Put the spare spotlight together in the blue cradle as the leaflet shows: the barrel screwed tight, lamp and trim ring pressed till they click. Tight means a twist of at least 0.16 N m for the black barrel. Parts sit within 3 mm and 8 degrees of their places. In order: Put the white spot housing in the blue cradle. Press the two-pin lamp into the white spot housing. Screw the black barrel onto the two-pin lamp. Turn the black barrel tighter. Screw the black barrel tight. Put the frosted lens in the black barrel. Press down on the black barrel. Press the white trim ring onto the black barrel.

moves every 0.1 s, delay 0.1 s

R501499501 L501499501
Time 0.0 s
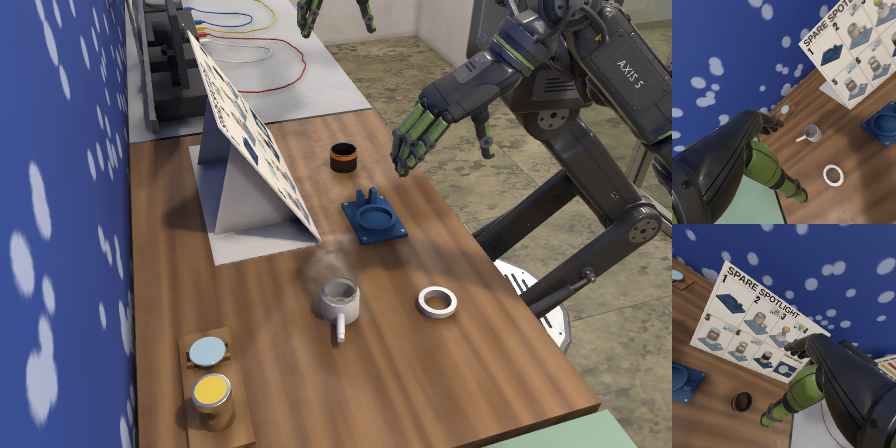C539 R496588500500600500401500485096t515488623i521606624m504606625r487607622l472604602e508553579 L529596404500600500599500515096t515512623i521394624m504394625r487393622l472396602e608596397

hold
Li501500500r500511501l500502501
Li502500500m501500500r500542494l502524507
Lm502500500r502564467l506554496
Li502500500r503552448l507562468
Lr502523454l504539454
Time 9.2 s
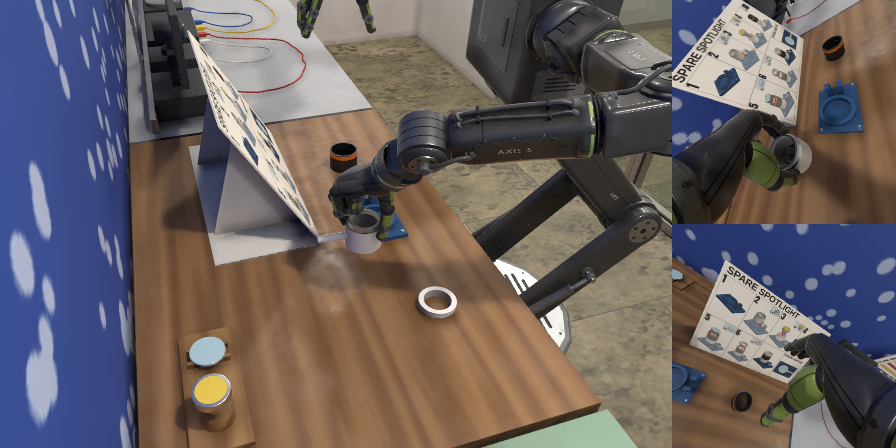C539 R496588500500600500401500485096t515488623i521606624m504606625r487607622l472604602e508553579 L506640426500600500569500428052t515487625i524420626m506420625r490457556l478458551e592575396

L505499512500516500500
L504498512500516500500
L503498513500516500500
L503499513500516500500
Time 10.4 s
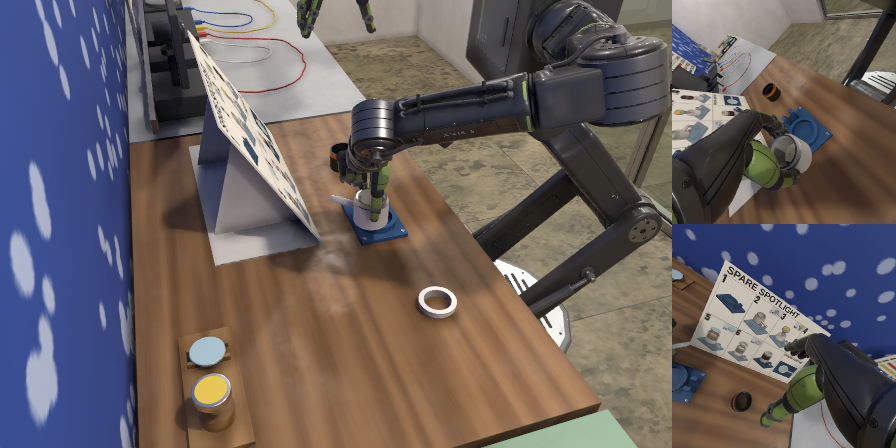C539 R496588500500600500401500485096t515488623i521606624m504606625r487607622l472604602e508553579 L509640442500600500500500400052t515487625i524420626m506420625r490457556l478458551e575568401

L504500513500516500500
L504500513500516500500
L504499513500516500500
L503499513500517500500
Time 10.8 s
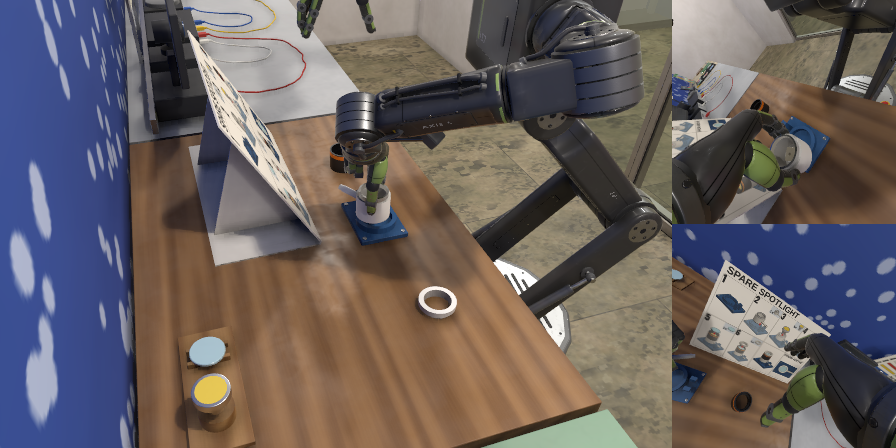C539 R496588500500600500401500485096t515488623i521606624m504606625r487607622l472604602e508553579 L511641447500600500475500403052t515487625i524420626m506420625r490457556l478458551e568567403

L502500513500517500500
L503501512500516500500
L503500512500516500500
L503500512500516500500
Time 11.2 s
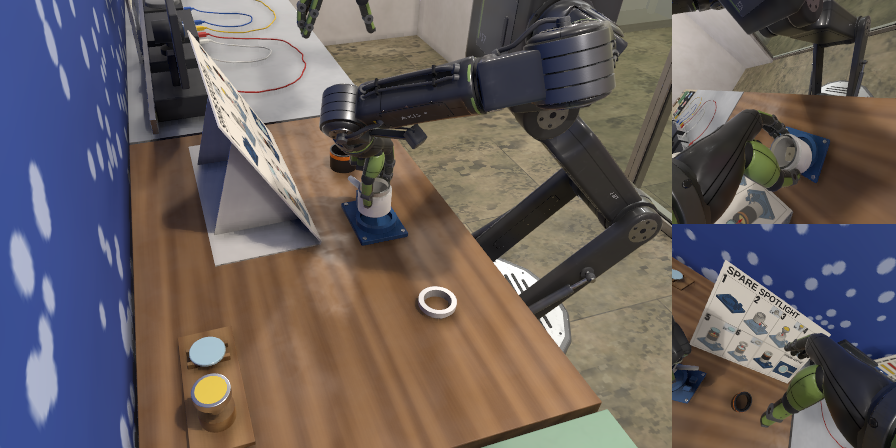C539 R496588500500600500401500485096t515488623i521606624m504606625r487607622l472604602e508553579 L511642452500600500452500412052t515487625i524420626m506420625r490457556l478458551e561566407

L502502511500515500500
L502505510500513500500
L501507508500510500500
L501508506500507500500
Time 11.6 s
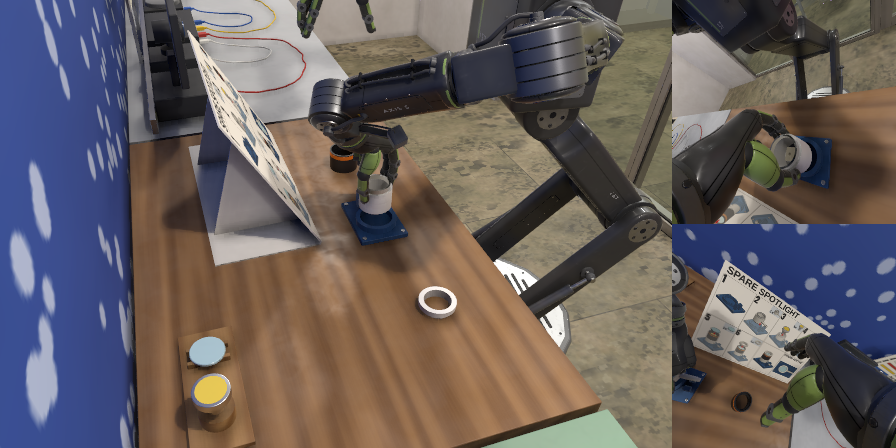C539 R496588500500600500401500485096t515488623i521606624m504606625r487607622l472604602e508553578 L512644456500600500438500422052t515487625i524420626m506420625r490457556l478458551e555566410

L502505503
L501501502500501500500
L501499501
hold
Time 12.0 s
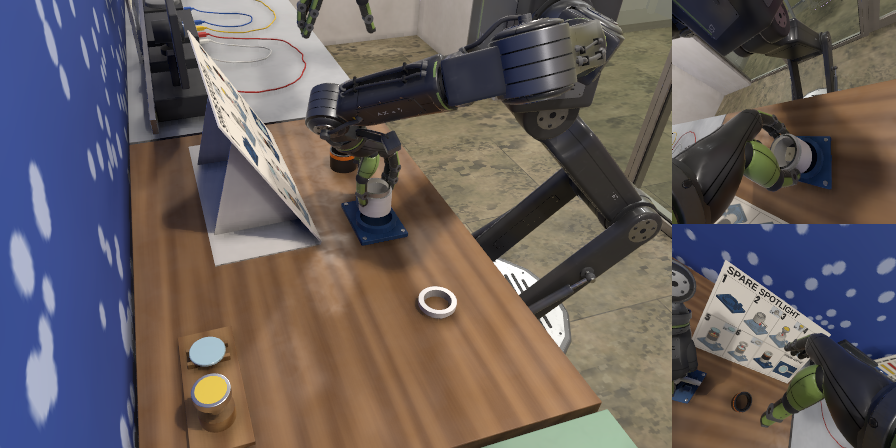C539 R496588500500600500401500485096t515488623i521606624m504606625r487607622l472604602e508553578 L512646456500600500436500424052t515487625i524420626m506420625r490457556l478458551e553567411

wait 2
L501499501
L502501501
L502502501
L502503501
L501503501
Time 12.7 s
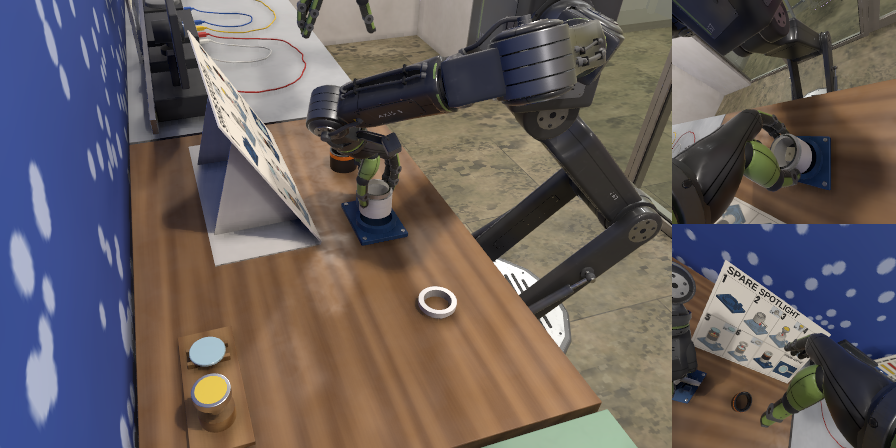C539 R496588500500600500401500485096t515488623i521606624m504606625r487607622l472604602e508553578 L512647456500600500436500423052t515487625i524420626m506420625r490457556l478458551e553568411

L501502501
L501501501500499501500
L501501501
L501500501
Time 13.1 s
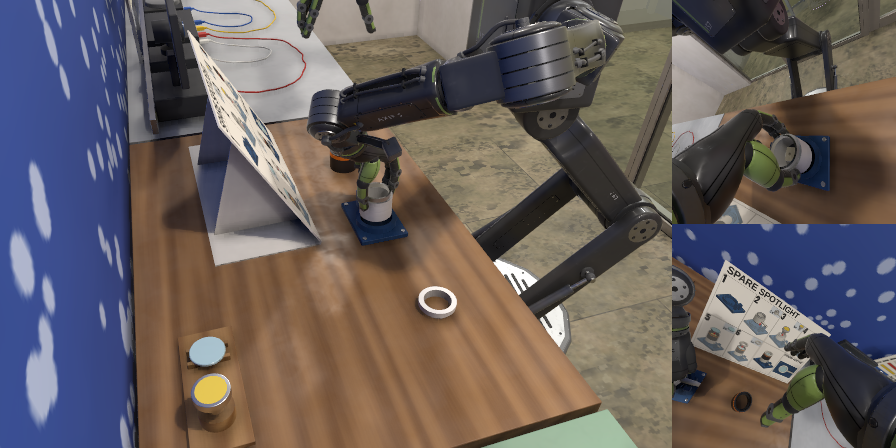C539 R496588500500600500401500485096t515488623i521606624m504606625r487607622l472604602e508553578 L512649456500600500436500423052t515487625i524420626m506420625r490457556l478458551e553568410

L501500501
hold
hold
hold
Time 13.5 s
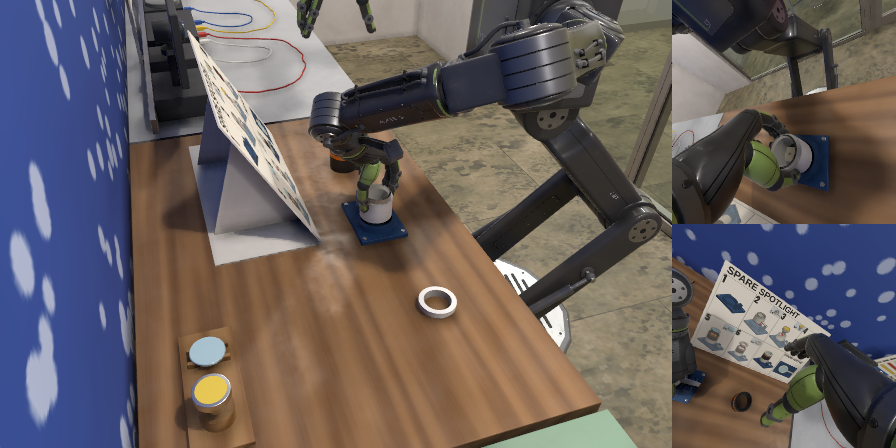C539 R496588500500600500401500485096t515488623i521606624m504606625r487607622l472604602e508553578 L512649456500600500436500423052t515487625i524420626m506420625r490457556l478458551e553568410

hold
L501499502e497497503
L502501502
L502502501t500480497m499509499
L501502501
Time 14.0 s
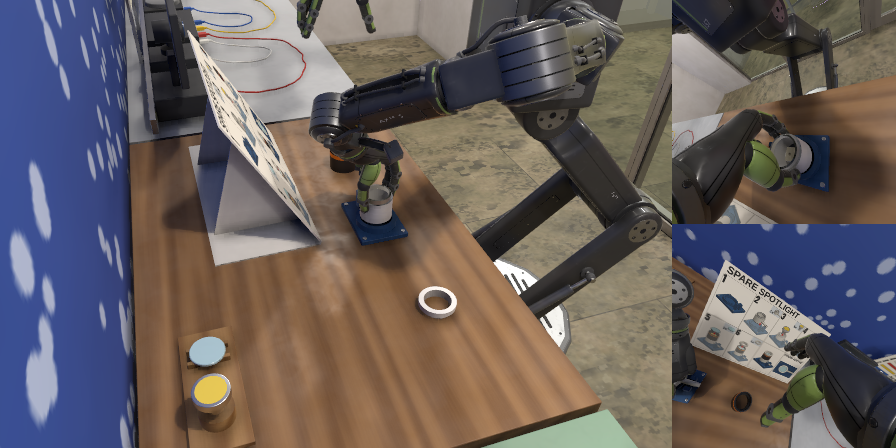C539 R496588500500600500401500485096t515488623i521606624m504606625r487607622l472604602e508553579 L513650456500600500436500423052t515486624i524420626m506420625r490457556l478458551e553568411

L501502501
L501501502e496498503
L500502502
hold
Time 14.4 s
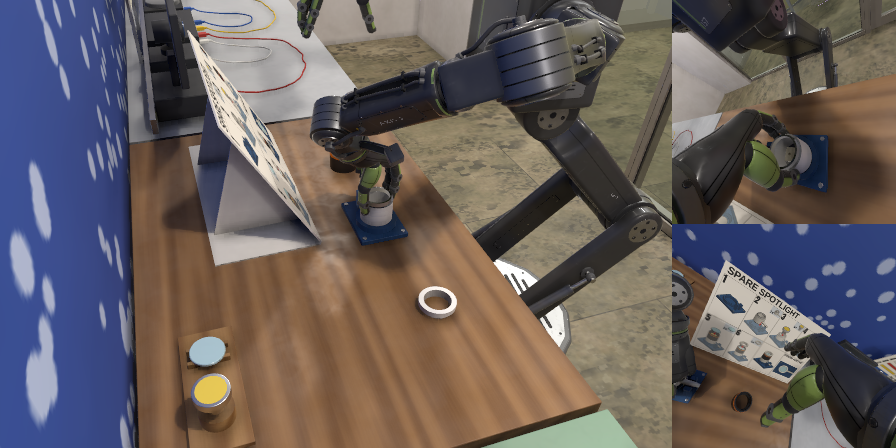C539 R496588500500600500401500485096t515488623i521606624m504606625r487607622l472604602e508553578 L513651456500600500436500423052t515487624i524420626m506420626r490457556l478458551e552567412

Lt501481497m500508498
L501500501
Lt501482497i499509499
hold
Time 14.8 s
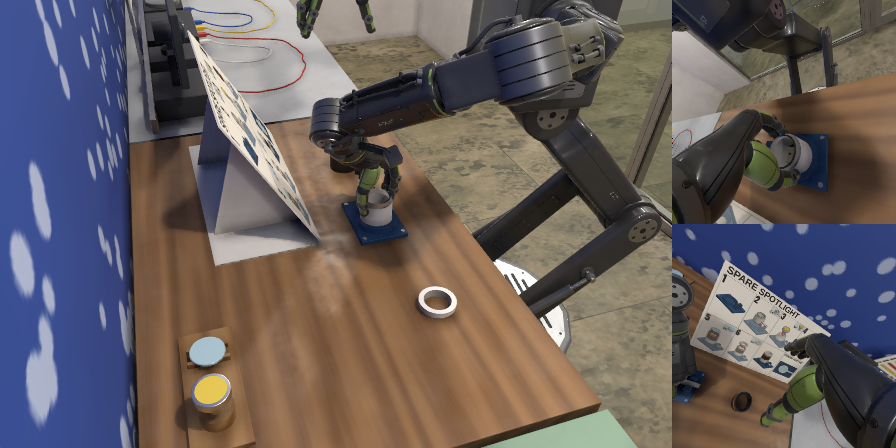C539 R496588500500600500401500485096t515488623i521606624m504606625r487607622l472604602e508553579 L512652456500600500436500423052t515487624i524420626m506420626r490457556l478458551e552568412

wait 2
L500499501
L500501501
L501501501
L501501501e497498503
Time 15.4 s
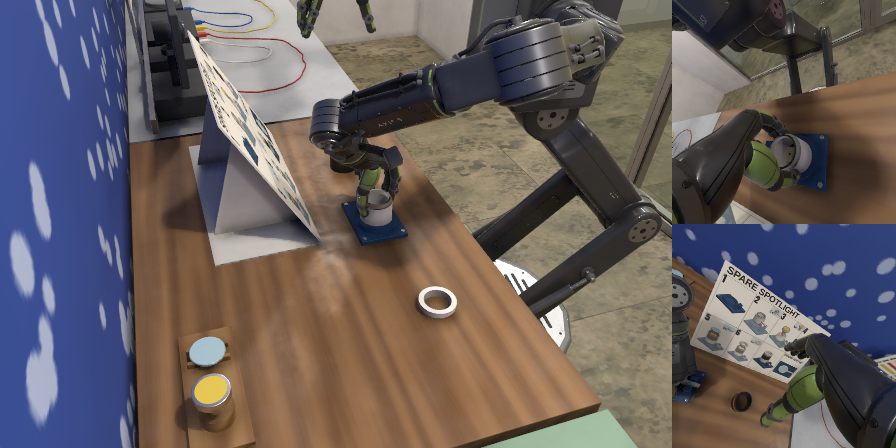C539 R496588500500600500401500485096t515488623i521606624m504606625r487607622l472604602e508553579 L512653456500600500436500423052t515487624i524420626m506420626r490457556l478458551e552568412

L501501501e496497504
L500501502
L501501501
hold
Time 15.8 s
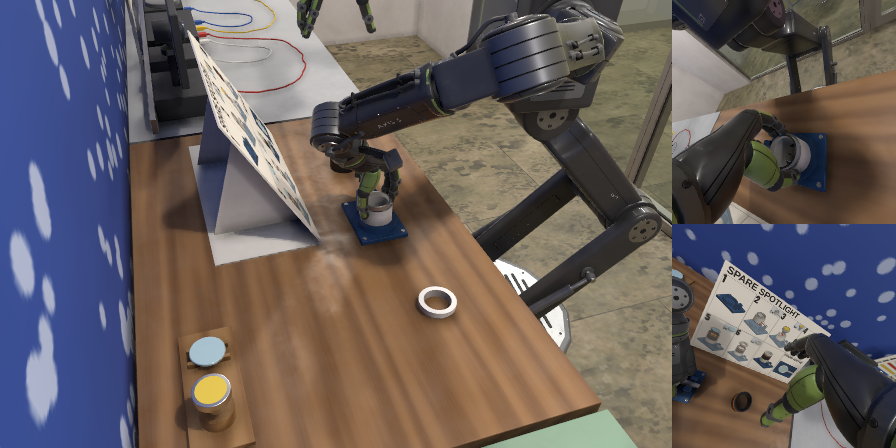C539 R496588500500600500401500485096t515488623i521606624m504606625r487607622l472604602e508553578 L512653456500600500436500423052t515487624i524420626m506420625r490457556l478458551e551567413

Lt500480497i499510499
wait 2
Lt500490499i499505499m500505499
Lt501500500i499500500m500501500
Lt500502500i500498500m500498500
Lt500504500i500496500m500496500
Lt500510500i500490500m500489500r500501502l500501501
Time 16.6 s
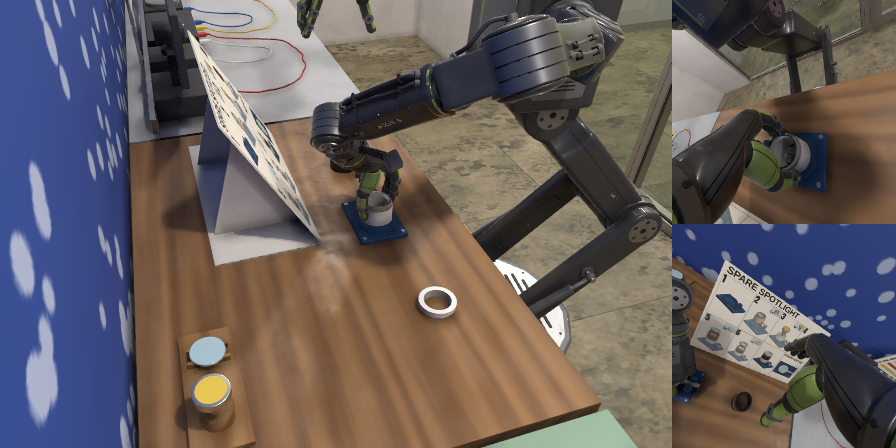C539 R496588500500600500401500485096t515488623i521606624m504606625r487607622l472604602e508553578 L512654456500600500436500423058t515490624i524417625m506417626r490457556l478458551e551567412

Lr500502504l500500503
L501499501t500506500i500495500m500494500r500501503l500501504
Lt500501500r500501506l501503504
L501494501l501502505
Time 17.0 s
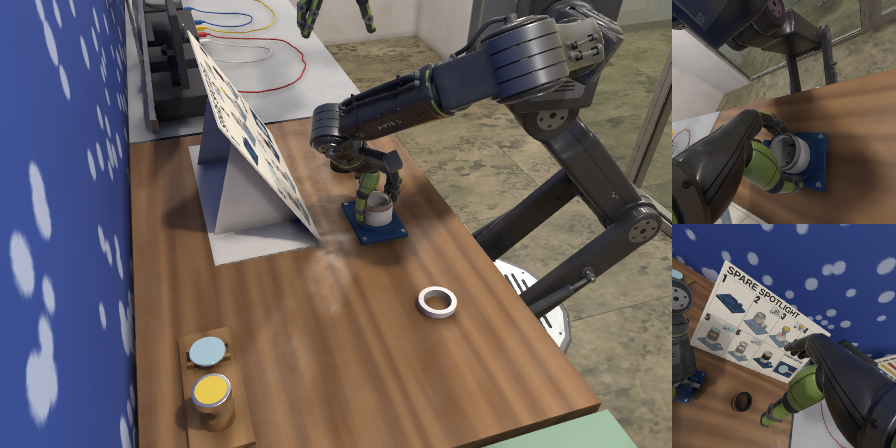C539 R496588500500600500401500485096t515488623i521606624m504606625r487607622l472604602e508553578 L512654456500600500436500423073t515497624i524410625m506409626r490459560l478460555e551567412

L501485501r500501505
L501475500500498500500r500500502
L501469500499496500500m501501500r500500502l500500502
L502471499499495500500
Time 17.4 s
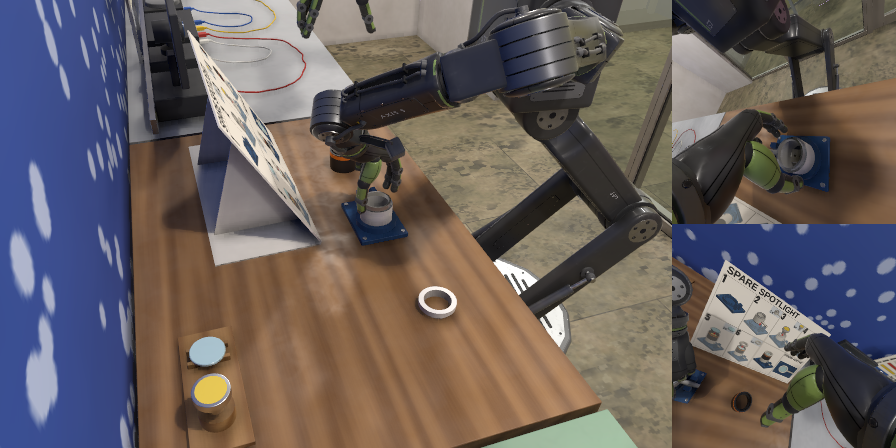C539 R496588500500600500401500485096t515488623i521606624m504606625r487607622l472604602e508553578 L513645456500600500439500421072t515497624i524410625m506409626r490459565l479461559e554563411

L501478499500494500500
L500483498500491499500
L500485497500489499500
L500486495500487500500
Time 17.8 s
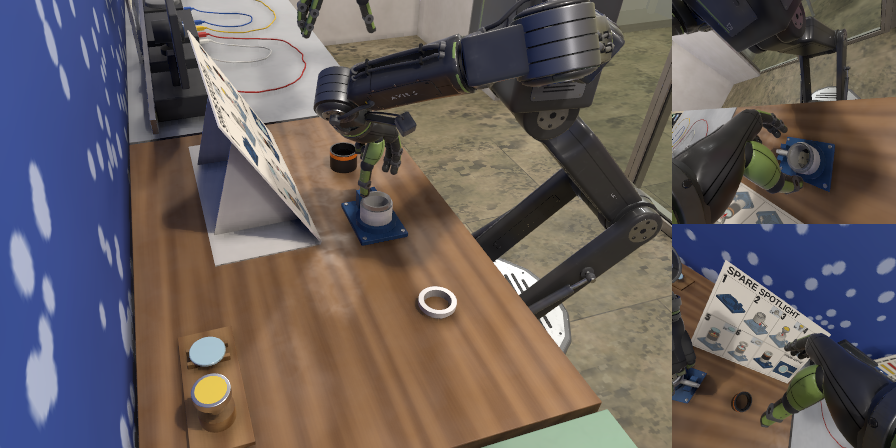C539 R496588500500600500401500485096t515488623i521606624m504606625r487607622l472604602e508553578 L512636454500600500451500413072t515497624i524410625m507410626r490459566l478461560e560561409

L500487494500485500500
L499488493500484500500
L498489491500483500500e517498493
L498490490500481500500e517497494
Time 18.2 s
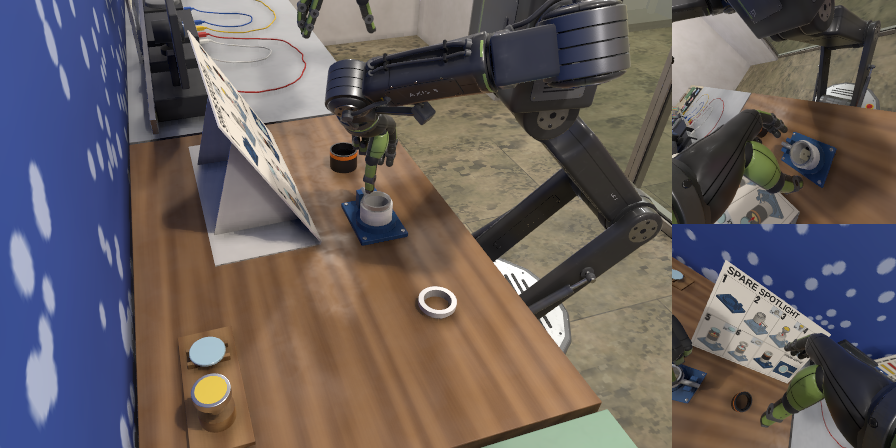C539 R496588500500600500401500485096t515488623i521606624m504606625r487607622l472604602e508553579 L512632450500600500475500403072t515497624i524410625m507410626r490459566l478461560e567560406

L498490490500481500500
L499491490499481500500
L499493490499481501500
L499494490500481501500
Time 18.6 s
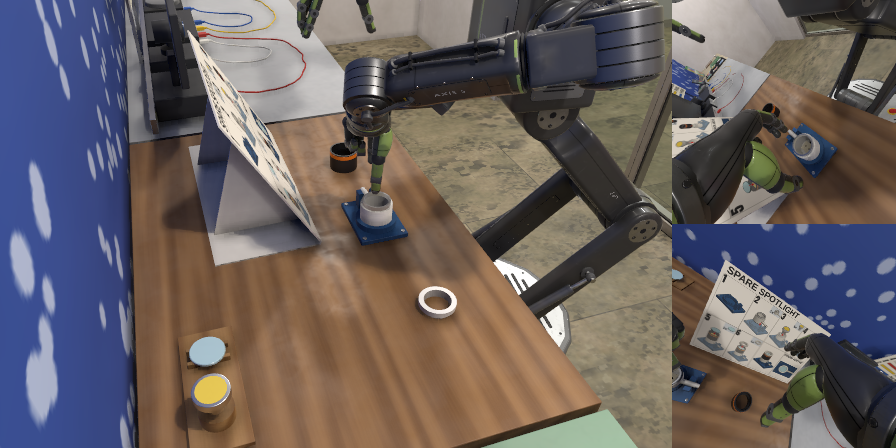C539 R496588500500600500401500485096t515488623i521606624m504606625r487607622l472604602e508553579 L511629445500600500504500400072t515497624i524410625m507410626r490459566l478461560e576560403

L499494489500482500500
L498494489500483500500
L498495491500484500500
L498495492500484500500
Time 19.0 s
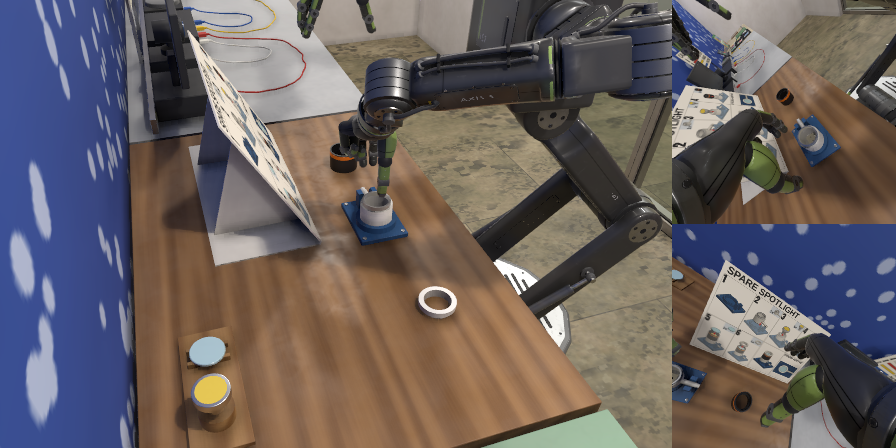C539 R496588500500600500401500485096t515488623i521606624m504606625r487607622l472604602e508553579 L510627441500600501529500404072t515497624i524410625m507410626r490459566l478461560e583562401

L498495491499484500500
L498495491499484500500
L497495491500484500500
L497495490500484500500
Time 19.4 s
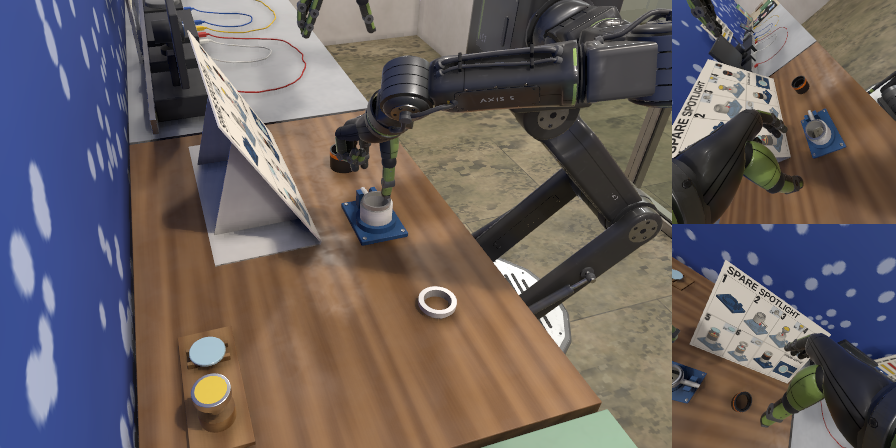C539 R496588500500600500401500485096t515488623i521606624m504606625r487607622l472604602e508553579 L508625436500600500552500414072t515497624i524410625m507410626r490459566l478461560e589563399

L496495490500485500500
L496495490500485500500
L496495490499484501500e508496501
L496495490499484500500e508495501
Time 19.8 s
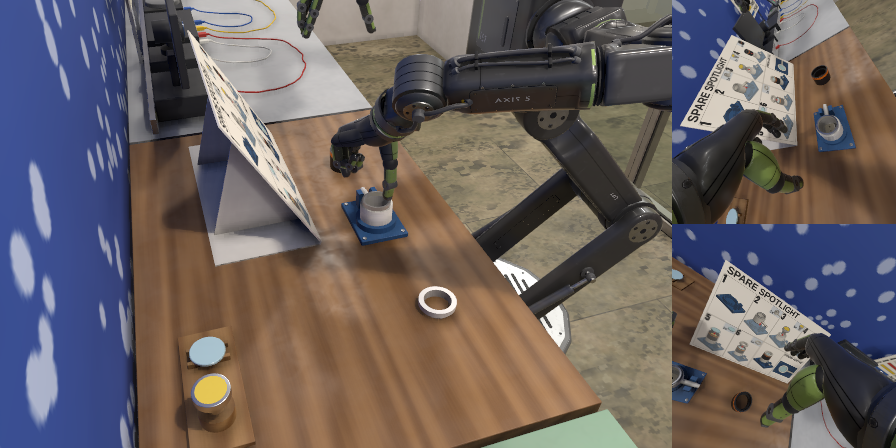C539 R496588500500600500401500485096t515488623i521606624m504606625r487607622l472604602e508553579 L506624432500600501568500427072t515497624i524410625m507410626r490459566l478461560e593563399

L496495491500484500500e507496501
L495497490500484500500
L495496489499485500500
L495496488499485500500
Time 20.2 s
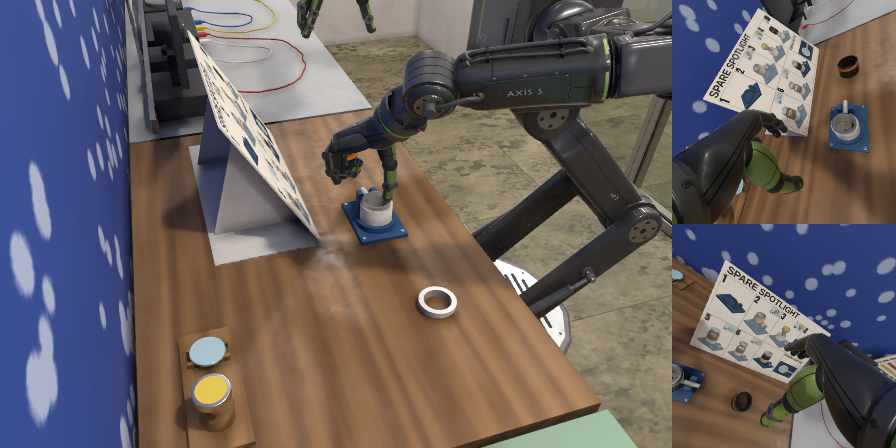C539 R496588500500600500401500485096t515488623i521606624m504606625r487607622l472604602e508553579 L504623427500600500584500445072t515497624i524410625m507410626r490459566l478461560e595560400

L495497489500484501500
L495498490500485500500
L496498491499487500500
L497499493499490500500
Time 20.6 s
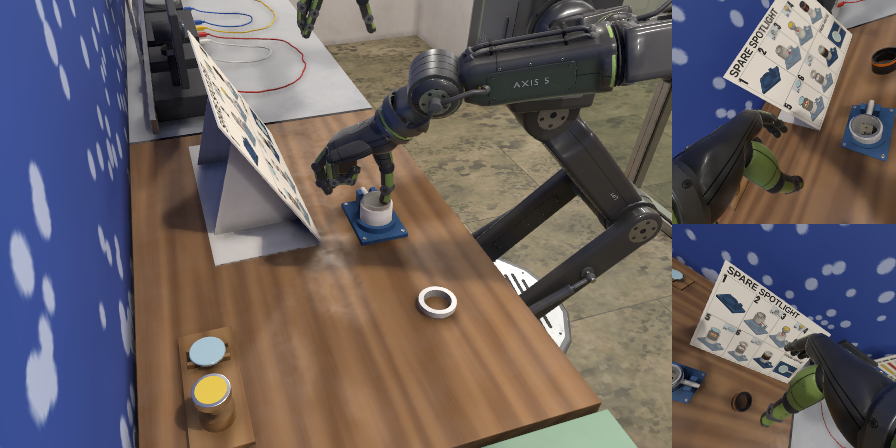C539 R496588500500600500401500485096t515488623i521606624m504606625r487607622l472604602e508553579 L501622421500600500594500467072t515497624i524410625m507410626r490459566l478461560e595555402

L498499496500493500500
L499499498500496500500
hold
hold
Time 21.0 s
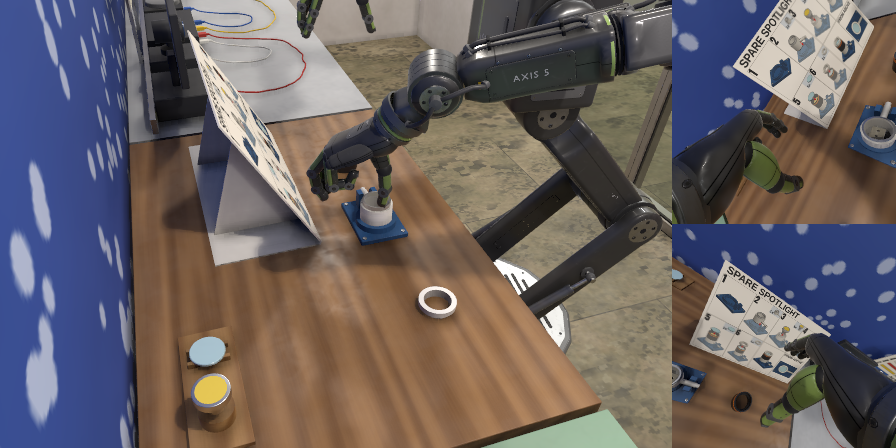C539 R496588500500600500401500485096t515488623i521606624m504606625r487607622l472604602e508553579 L501622420500600501596500472072t515497624i524410625m507410626r490459566l478461560e595553403

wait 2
R501499502 B500501500
R501499503 B500502500
R501499504 B501503499
R501499505 B501504499
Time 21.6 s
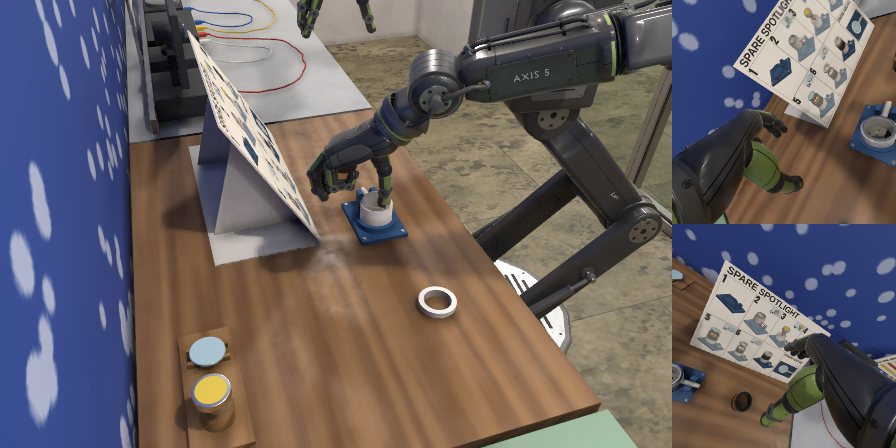C539 R496588500500600500401500485096t515488623i521606624m504606625r487607622l472604602e508553579 L500622419500600500596500471072t515497624i524410625m507410626r490459566l478461560e595553402

R501499506 B501505499
R501499506 B501506499
R502499507 L501498501 B501507499
R502499508500499500500 B501508499
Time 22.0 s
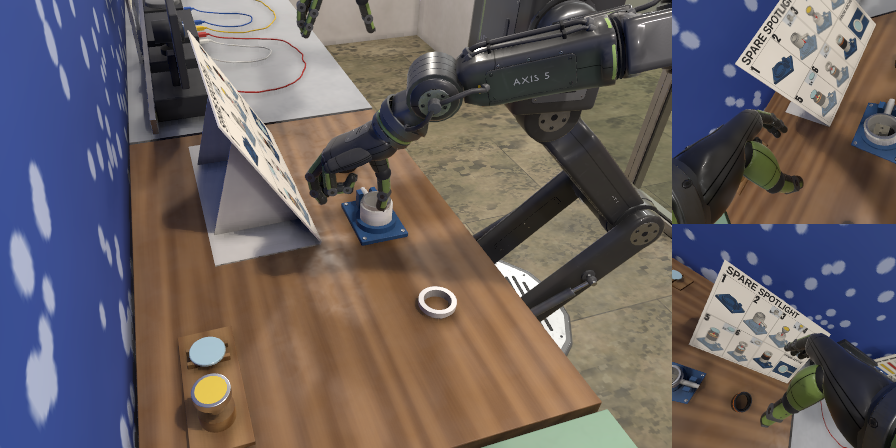C539 R496588500500600500401500485096t515488623i521606624m504606625r487607622l472604602e508553578 L500622417500600501596500471072t515497624i524410625m507410626r490459566l478461560e594554399

R501499509 B501509498
R501499510 B502509498
R502499510 B502510498
R501499512 B502511498
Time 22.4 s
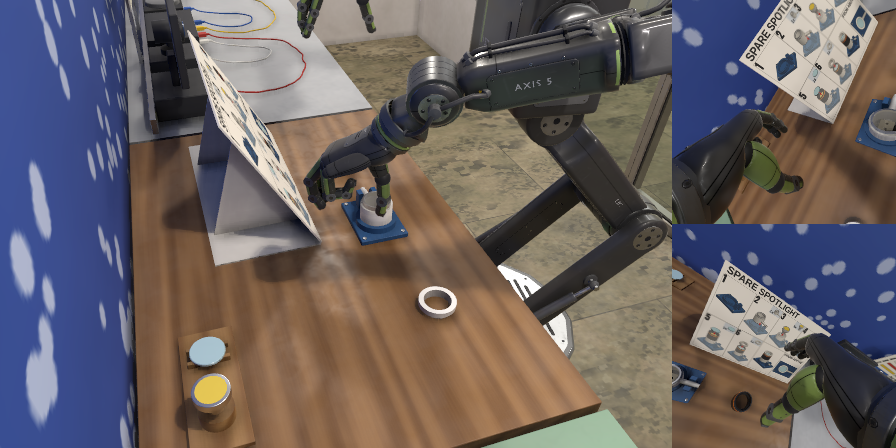C539 R496588500500600500401500485096t515488623i521606624m504606625r487607622l472604602e508554579 L499622414500600501596500470072t515497624i524410625m507410626r490459566l478461560e594554395

R501499512 B502512498
R502499512500499500500 B502513498
R502499512 B502513498
R501499513 B502514498
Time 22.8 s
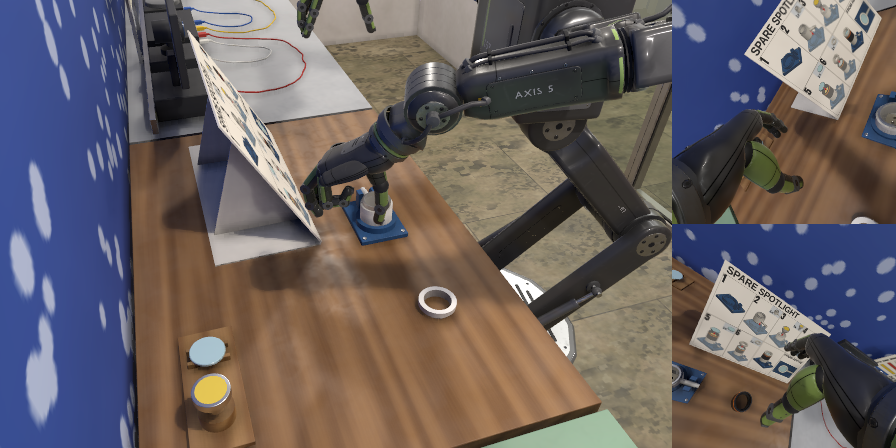C539 R496588500500600500401500485096t515488623i521606624m504606625r487607622l472604602e508554579 L498622408500600501595500470072t515497624i524410625m507410626r490459566l478461560e593554390

R501499515 B502514498
R502499515500499500500 B502515497
R502499515 B503515497
R501499515 B503516497
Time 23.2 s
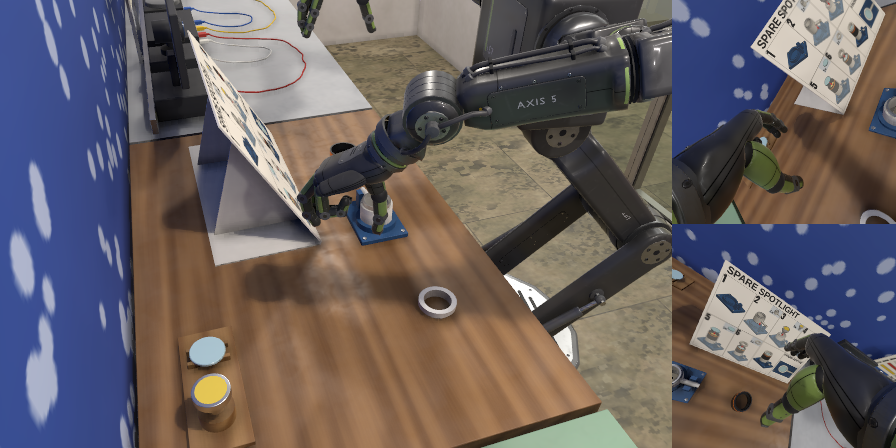C539 R496588500500600500401500485096t515488623i521606624m504606625r487607622l472604602e509555579 L498622403500600501595500469072t515497624i524410625m507410626r490459566l478461560e592554383

R501499515 B502516497
R502499515500499500500 B502517497
R503499516 B503517497
R502499516 B503517497
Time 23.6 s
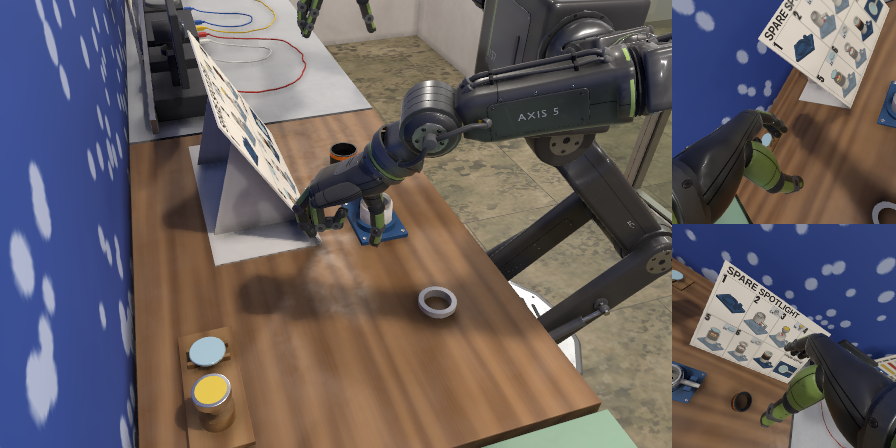C539 R496588500500600500401500485096t515488623i521606624m504606625r487607622l472604602e510556578 L496622396500600501595500468072t515497624i524410625m507410626r490459566l478461560e590554376

R500499516 B503517497
R501499517500499500500 B503517497
R502499516 B503517497
R502499516 B502517497
